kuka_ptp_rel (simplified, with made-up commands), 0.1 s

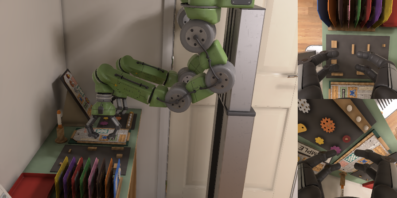R joints -2 -35 53 90 51 -116 -90, 430 -135 69, 23 21 -95, -68 73 0, 39, tips 18 -32 133, 18 23 131, -18 24 131, -18 -24 131. L joints -14 -32 76 63 106 142 -47, 425 185 104, 0 31 -95, 100 0 0, 37, tips 18 27 130, 18 -26 131, -18 -26 131, -18 26 131. Torso joints 732. Base. Camera 214 1317 727, 3 -93 -37, -100 -4 2

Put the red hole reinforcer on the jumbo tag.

R: PTP_REL {A1 -0.04, A2 0.59, A3 -1.57, A4 -0.65, A5 -1.19, A6 2.30, A7 -1.46}
R: GRIP(30.6)
R: SET_thumb({thumb_x 0.0, thumb_y 1.5, thumb_z 0.1})
L: PTP_REL {A1 -0.01, A2 -0.06, A3 0.02, A4 0.05, A5 -0.01, A6 0.01, A7 0.00}
L: GRIP(36.9)
